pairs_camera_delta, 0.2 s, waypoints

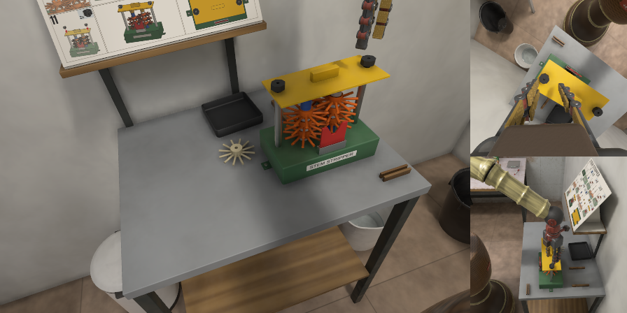R 260 -243 564, 11 70 71, -59 62 -52, 45. Base. Camera 545, -11 -70 -71

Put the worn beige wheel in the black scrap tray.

position x=-44 y=-2 z=-13 rotation rx=-0.1 ry=+0.2 rz=+0.1 | base forward=+0 left=+0 turn_left=+0.0
